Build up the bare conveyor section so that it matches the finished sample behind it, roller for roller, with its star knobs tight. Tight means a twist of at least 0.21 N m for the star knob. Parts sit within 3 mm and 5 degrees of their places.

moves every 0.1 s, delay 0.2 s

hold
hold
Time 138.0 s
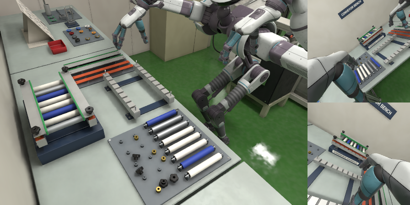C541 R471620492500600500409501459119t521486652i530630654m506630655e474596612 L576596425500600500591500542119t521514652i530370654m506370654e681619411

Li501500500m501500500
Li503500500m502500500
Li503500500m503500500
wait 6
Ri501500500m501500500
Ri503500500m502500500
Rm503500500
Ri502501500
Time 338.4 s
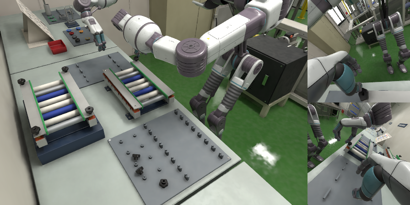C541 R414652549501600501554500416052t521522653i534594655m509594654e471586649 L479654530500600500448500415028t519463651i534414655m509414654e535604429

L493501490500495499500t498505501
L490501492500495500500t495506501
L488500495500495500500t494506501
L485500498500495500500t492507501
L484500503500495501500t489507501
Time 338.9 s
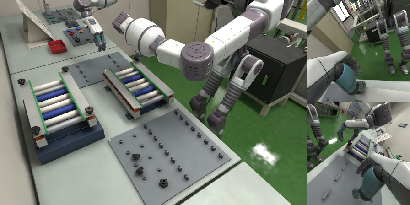C541 R414652549501600501554500416052t521522653i534594655m509594654e471586649 L478655524501600500456501410031t529466653i534414655m509414654e539605424

L485501509500495501500t486505500e494496507
L489501514500496500500t487498499
L494500516501496500500t490493498
L501500516501496501500t494489498
L506500514500495501500t500487499
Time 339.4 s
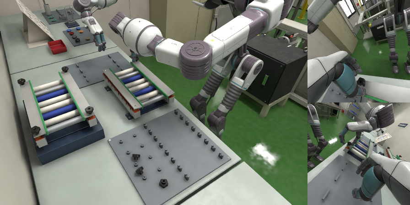C541 R414652548501600501554501416052t521522653i534594655m509594654e471586649 L471655525501600500465500406047t520481654i534414655m509414654e537604426

L510500511500495500500t505486499
L512500507500495500500t510486500
L513500502500495500500t511491500
L513500497500494500500t513496500
L510501492501494500500t512502501e510499486
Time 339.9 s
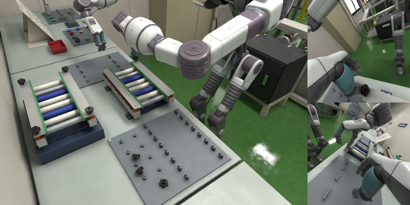C541 R414652549501600501554500416052t521522653i534594655m509594654e471586649 L473655531500600500473500404033t510467652i534414655m509414654e537605427

L507501488501495500500t509505501
L502501487500495500500t504507502
L497501488500495499500t501509502e509508493
L496501491500496499500t498508502e507510496
L497501495500498500500t495509501
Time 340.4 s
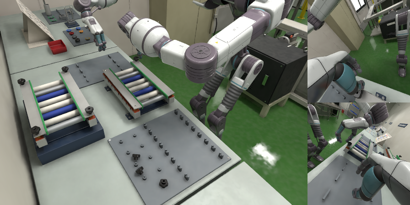C541 R415652549501600501554501416052t521522653i534594655m509594654e471586649 L478655527500600500482500402029t527463652i534414655m509414654e542604420

Lt494508501
Lt493507500
Lt492505500
L497501499500500500500t492503500
L493501497500498500500t492502500
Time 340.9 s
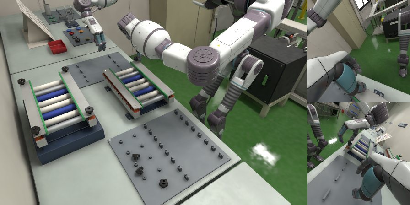C541 R414652549501600501554501416052t521522653i534594655m509594654e471586649 L477655525500600501486501401037t527471654i534414655m509414654e544607419

L488501496500496500500t491500500
L485501498500496500500t490499499
L484501503500496500500t490496499
L486500508500496500500t492493498
L489500512500495501500t495490498
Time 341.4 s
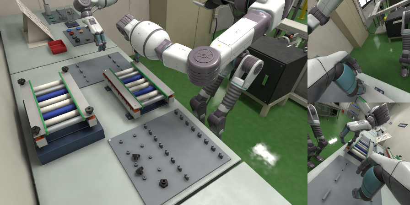C541 R415652548501600501554501416052t521522653i534594655m509594654e471586649 L474655523501600501491501400043t523478654i534414655m509414654e544607419

L494499514500495501500t499489498
L499499515500495500500t503488499
L504499514500495500500t506488499
L508500513500495500500t510487500e500497499
L513500509500495500500t513489500
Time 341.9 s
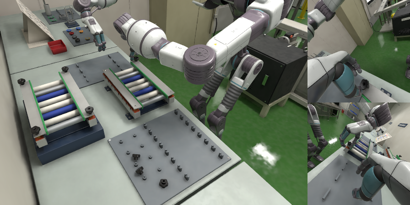C541 R414652549501600501554501416052t521522653i534594655m509594654e471586649 L468655528501600500500500400042t511476652i534414655m509414654e541607422

L514500504500495500500t513495501
L514500498501495500500t513501501
L511500493501494500500t509506501
L506501490500494500500t504507501
L503501488500495500500t501509502
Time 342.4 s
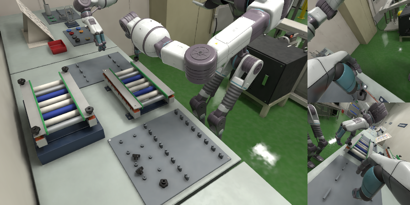C541 R414652549501600501554500416052t521522653i534594655m509594654e471586649 L473655531501600500508500400027t523461652i534414655m509414654e542606420

L498501488500495500500t498508501
L494501488500495500500t495508501
L490500490500495500500t494508501
L487500492500495500500t492506501
L484500496500495500500t490504500e497496501
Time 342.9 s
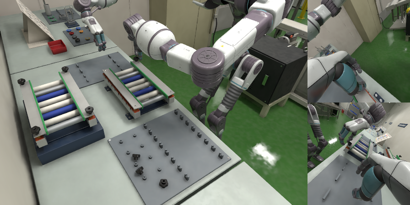C541 R415652549501600501554500416052t521522653i534594655m509594654e471586649 L474655526501600501518500402034t529468653i534414655m509414654e547606415

L482501500500496500500t489499499e494496504
L483500506500496501500t491495499
L486500511500496501500t494491499
L492499516500495501500t498490499
L498500518500495500500t501489499
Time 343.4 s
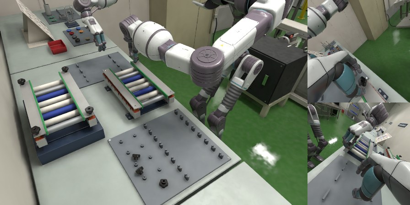C541 R414652548501600501554501416052t521522653i534594655m509594654e471586649 L467655524501600501526500404045t519479654i534414655m509414654e546605416

L505500517500495500500t504490499
L511500514500495500500t507491499
L515500510500495500500t510494500
L517501504500495500500t510500501
L516501496501494500500t509504502e510498488
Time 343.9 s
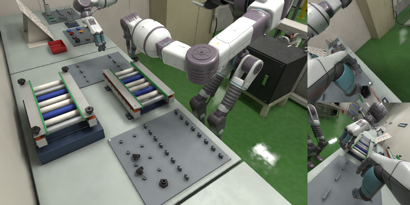C541 R414652549501600501554500416052t521522653i534594655m509594654e471586649 L466655531501600500534500406031t513465652i534414655m509414654e543605419

L514501491501494500500t505505501
L509500486500495500500t502506501
L504501484500495500500t499505501
L498500484500495500500t497503500
L493501485500495500500t496502500
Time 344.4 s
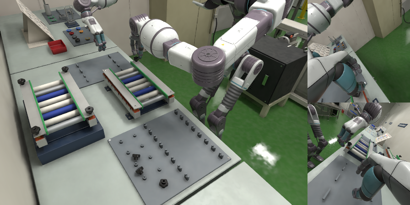C541 R414652549501600501554500416052t521522653i534594655m509594654e471586649 L474655529501600501543500410033t525467653i534414655m509414654e548604413

L487500487500495500500t494502500
L483500491500495500500
L481500497500496500500t493499499
L481500503500496500500t494496499
L483500510500495500500t496494499
